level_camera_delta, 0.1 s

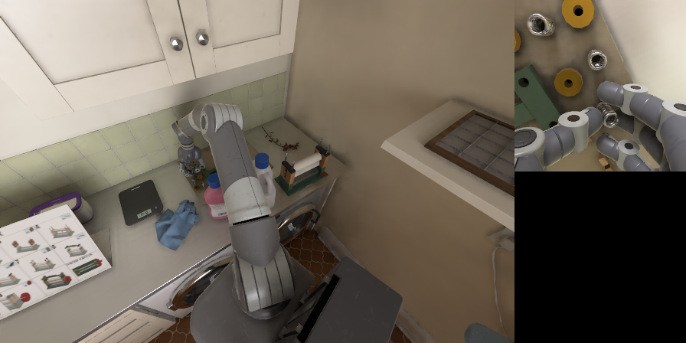R -342 820 713, -9 100 -1, -99 -9 -9, 9, tips 0 -10 172, 30 6 174, 0 23 179, -30 7 174. Base. Head -49 49. Camera 861, 0 76 65, 100 0 0

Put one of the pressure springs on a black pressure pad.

R500490500500500500491t500507498i500500501m500480494r500499500 B500500500 E501500
